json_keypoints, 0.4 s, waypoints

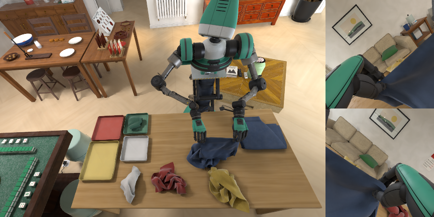R 632 -143 178, 49 6 -87, 86 12 49, 2, tips 20 39 124, 19 59 127, 4 54 126, -12 48 122, -28 50 109. L 636 55 178, 48 -7 -87, -86 13 -49, 0, tips 16 -39 124, 23 -52 126, 3 -50 126, -13 -47 122, -28 -49 109. Base. Camera 1082 -307 1108, -61 -8 -79, 0 100 -9
{"right": {"points": [573.2, -150.8, 283.1, 621.9, -144.5, 173.1, 641.1, -141.9, 183.9], "thumb": [19.7, 39.5, 123.6], "index": [19.3, 59.2, 126.7], "middle": [4.4, 54.0, 125.6], "ring": [-12.4, 47.6, 121.5], "little": [-27.6, 49.7, 109.3]}, "left": {"points": [578.3, 63.5, 282.8, 627.5, 56.5, 173.1, 644.8, 54.0, 182.9], "thumb": [16.2, -39.0, 124.0], "index": [22.7, -52.2, 126.3], "middle": [2.7, -50.1, 125.8], "ring": [-12.9, -46.9, 121.8], "little": [-28.0, -48.5, 109.5]}, "base": [0.0, 0.0, 0.000]}

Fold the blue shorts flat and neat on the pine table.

{"right": {"points": [538.3, -149.0, 246.7, 579.3, -144.3, 133.6, 597.3, -141.9, 142.0], "thumb": [20.0, 70.6, 107.2], "index": [19.6, 35.1, 116.5], "middle": [5.1, 43.4, 120.2], "ring": [-12.4, 47.5, 121.6]}, "left": {"points": [543.3, 61.9, 246.8, 583.6, 56.2, 133.5, 601.6, 53.6, 141.8], "thumb": [19.2, -72.1, 106.8], "index": [18.1, -29.2, 115.2], "middle": [4.6, -40.2, 119.6], "ring": [-12.8, -46.8, 121.7]}}
